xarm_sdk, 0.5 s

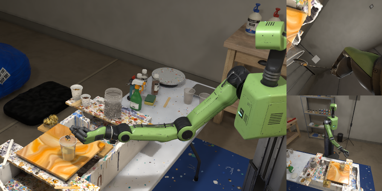R 806 -215 445, 77 -60 21, 62 78 -7, 0, tips 15 40 124, 17 51 125, 6 45 63, -10 43 55. Camera 940 1185 1473, -26 -82 -52, -96 25 8
arm.set_servo_cartesian([806.3, -215.4, 444.9, -19.1, 77.0, -57.3])
arm.set_gripper_position(0)
arm.move_thumb(15.1, 40.3, 124.1)
arm.move_index(16.9, 50.9, 125.2)
arm.move_middle(6.0, 45.0, 63.1)
arm.move_ring(-10.2, 43.5, 55.3)

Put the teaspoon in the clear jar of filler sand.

arm.set_servo_cartesian([785.4, -298.7, 479.0, -30.0, 78.4, -72.5])
arm.set_gripper_position(3)
arm.move_thumb(19.9, 72.3, 108.1)
arm.move_index(23.9, 18.6, 105.5)
arm.move_middle(6.0, 45.0, 63.0)
arm.move_ring(-10.2, 43.5, 55.2)
